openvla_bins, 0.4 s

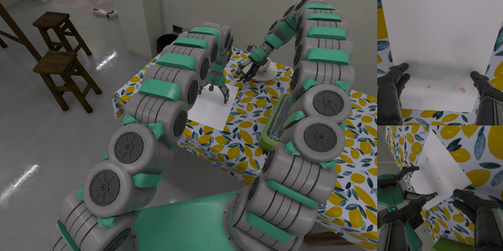R 250 -233 910, -57 66 49, 69 6 72, 50, tips 0 -35 146, 12 33 147, -12 33 146. L 120 -147 937, 1 56 83, -93 -31 22, 120, tips 0 69 146, 12 -68 146, -12 -68 146. Camera 731, 0 -55 -84

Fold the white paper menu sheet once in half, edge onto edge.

128 132 134 126 128 127 102 128 128 128 128 128 128 128 128 128 128 133 135 128 128 128 243 128 128 128 128 128 128 128 128 128
